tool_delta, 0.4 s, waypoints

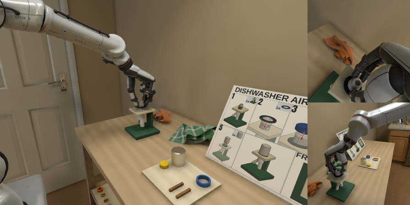R -70 257 873, 0 100 0, 78 0 62, 28, tips 19 44 177, 35 93 179, 9 94 177, -14 60 80, -31 60 72. Camera 418, -1 29 96, 100 2 0

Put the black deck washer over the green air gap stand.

R499500512500500500485t502508498i499493498m500500500r500500500l501499500
